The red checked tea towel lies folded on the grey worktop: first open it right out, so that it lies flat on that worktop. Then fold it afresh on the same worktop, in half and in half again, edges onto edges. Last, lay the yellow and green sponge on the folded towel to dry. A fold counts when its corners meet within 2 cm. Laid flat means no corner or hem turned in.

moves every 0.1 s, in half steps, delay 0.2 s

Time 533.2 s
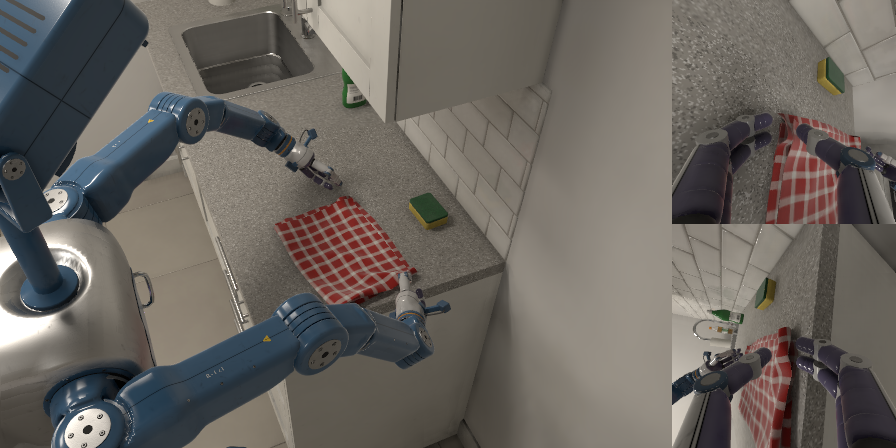C547 R537784475510538592535585460026t500478646i512521646m488521646e480701388 L491783564575564486543436436026t500522645i512479647m488479647e408695517

L490494498
hold
hold
hold
R486494496e502550493 L490492498e524546488
hold
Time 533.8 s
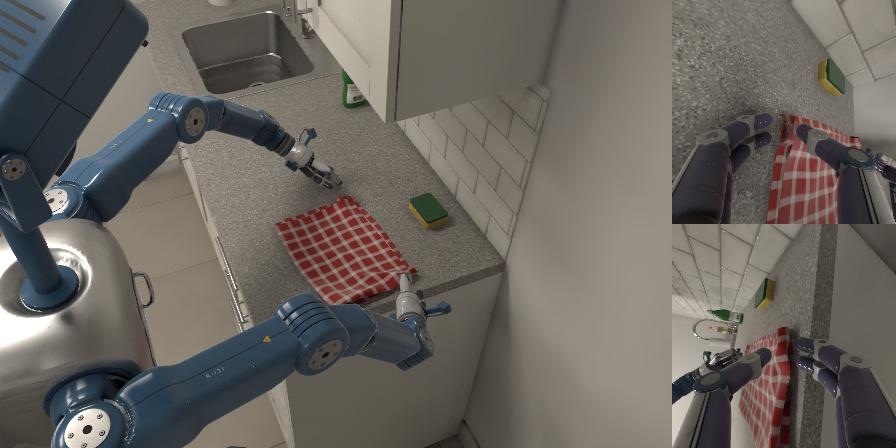C547 R536784475510539592535585460026t500478646i512521646m488521646e480701388 L491783564575564486542436436026t500522645i512479647m488479647e408695517

Re503550495 Le520546489
R487492497e502548496 Le518546491
R487494497e502550496 Le518548491
Re503548495 Le519548492
R490494498e503550495 L492494499e521550491
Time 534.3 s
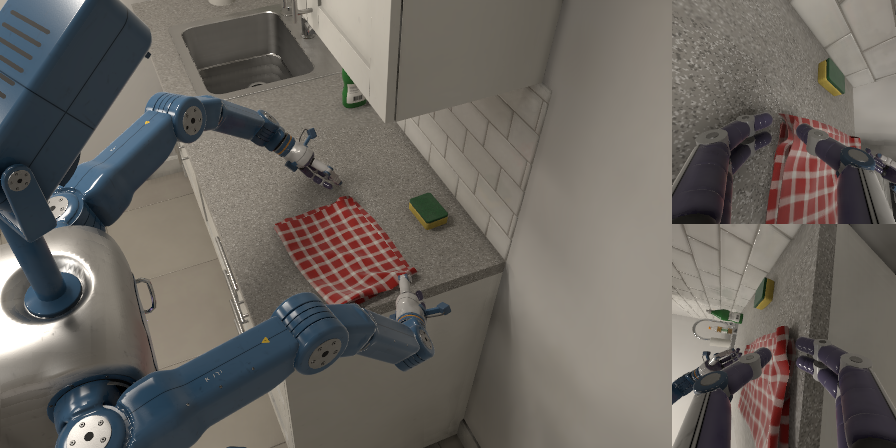C547 R536784475510539592535585460026t500478646i512521646m488521646e479701388 L491783564575564486543436436026t500522645i512479647m488479647e406696517

Re505552496 Le519552492
R492494499500500500500e503550497 Le519550492
Re503552497 L490496500e519552492
Re505552496 Le522552492
Re506554495 Le524552491
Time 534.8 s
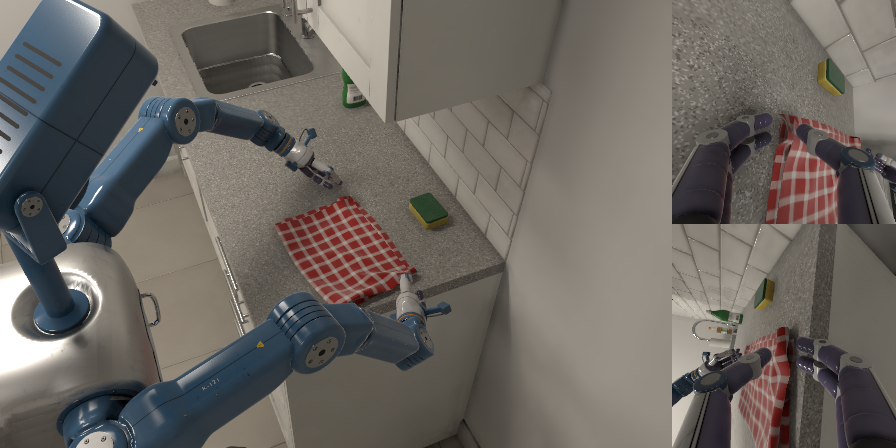C547 R537784475511539591535585460026t500478646i512521646m488521646e478702389 L491783564575564486542436436026t500522645i512479647m488479647e402699518

Re506554495 Le525550490
Re508554494 Le527548491
R490498498e509554495 L490496500500498500500e529546492
Re512554496 L490498500e532546492
R492498499e512552496 Le537542491
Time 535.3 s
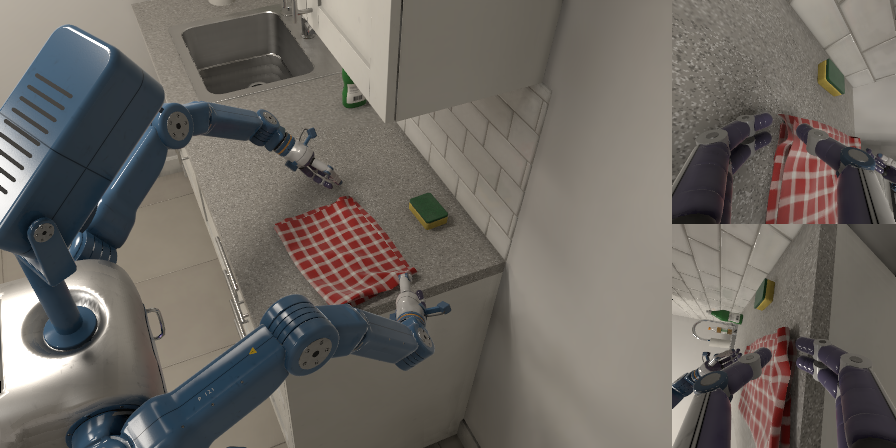C547 R536784475511539591535585460026t500478646i512521646m488521646e475704389 L491783564575564486543436436026t500522645i512479647m488479647e398703517

Re515550496 Le539540491
hold
hold
hold
R490494498501500502500t500490499i500511500m500511500 L493486488503500503500t500495500i500505500m500505500
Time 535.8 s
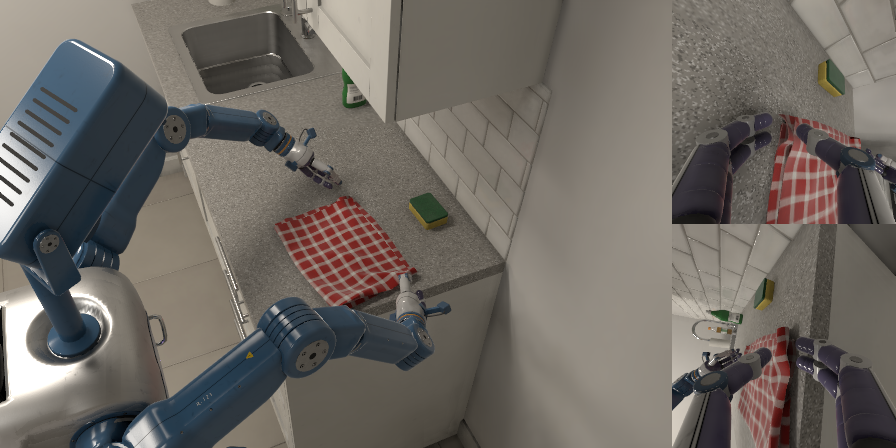C547 R537784475511539591535585460026t500478646i512521646m488521646e475705389 L491783565576564486542436436026t500522645i512479647m488479647e397704517

R492490499t500478499i500523500m500522500 L494472474505502506500
R490482500503498503500t500467500i500531501m500531501 L496458457509504511500t500495500i500505500m500505500
R490478500501498504500i500527500m500526500 L497454446510504512500t500495500i500505500m500505500
R490478500501498504500 L497464438510504515500t500495500i500505500m500505500
R490478503502498506500 L498480434508506517500t500495500i500505500m500505500
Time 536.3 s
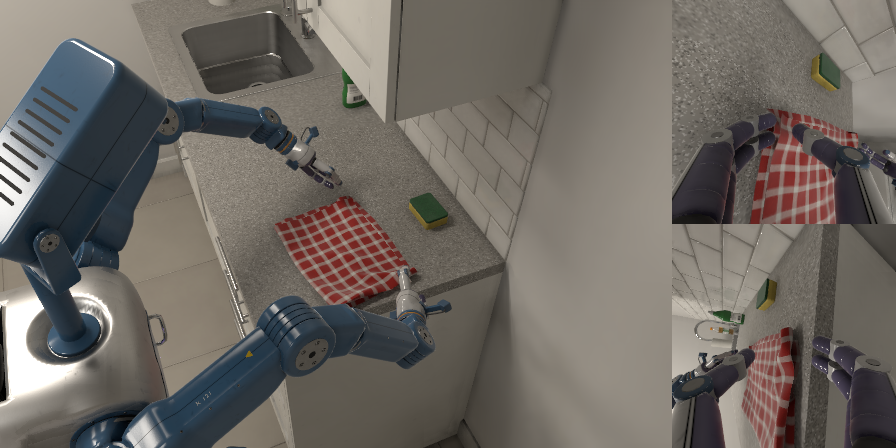C547 R536781475510539592533586461082t500449646i512548648m488548648e474704388 L492777557572569488544442432015t500517645i512485647m488484647e393696515

R489480506502496506500 L502492432508506519500t500499500i500501500m500501500
R491482505501496504500 L505496429506506521500t500494498i500505498m500505498
R491484505501498504500 L503494428506506521500t500498499i500502499m500502499
R491484505502498506500 L504492425506508521500t500493497i500506498m500506498
R488486504 L502494423505508522500t500490496i500508497m500508497
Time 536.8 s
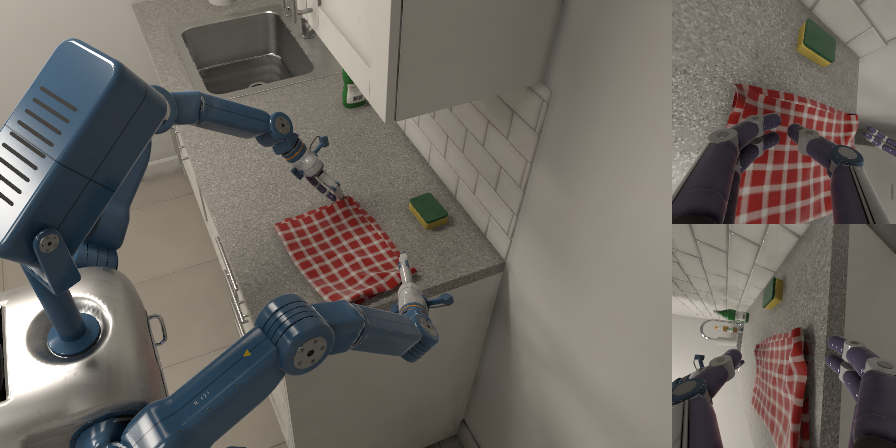C547 R536777477506538592530587462095t500444646i512556647m488555647e474703388 L494774539559580489548454425003t500510644i512490646m488490646e396684508

R490488503501496504500 L505496424504506520500t500490496i500508497m500508497
R489490506502496506500 L508496424504506520500t500503502i500498501m500498501
R489494506502498506500 L508496424504508520500t500507504i500495503m500495503
R489496506501498504500 L508494424502508519500
R489496506501496504500 L508496424503508516500i500497501
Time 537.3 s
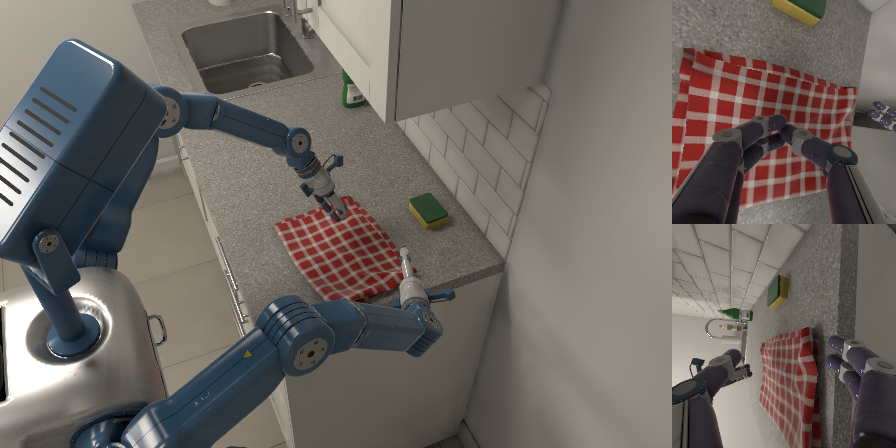C547 R536775479503537593527589463095t500443646i512556647m488555647e474704388 L497774520543590490550467420000t500507644i512493645m488493645e406675494

R489496506502496506500 L509498426503506516500
R488498507 L509502426503506516500
R488496507501498504500 L512506426503508516500
R488496510502496506500 L512508426501508514500
R489496509502496506500 L513512427502506512500
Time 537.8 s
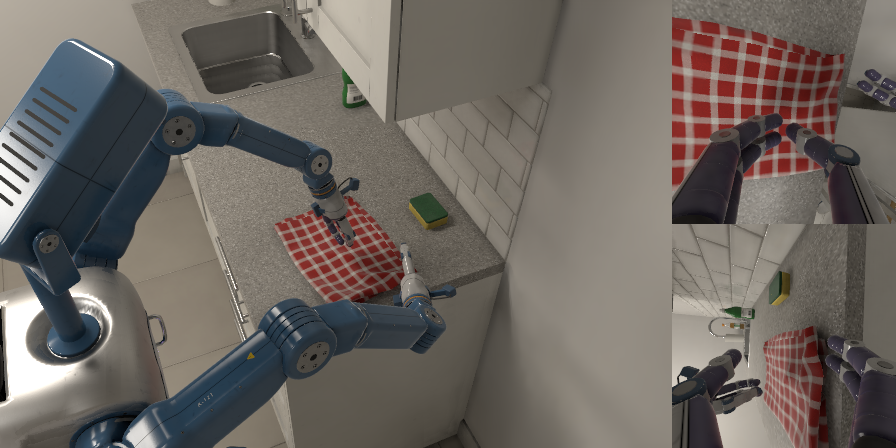C547 R535775481499537593524590464095t500443646i512556647m488555647e475706389 L500774500528595490549477416003t500511646i512490646m488490647e418671477

R489498509501496504500 L513516427502506512500
R486496508501498504500 L512518426502506512500
R485498507501498504500 L511516427499508511500
R485498507501498504500 L508514440499506508500
R487500503501498504500 L506510457499504506500
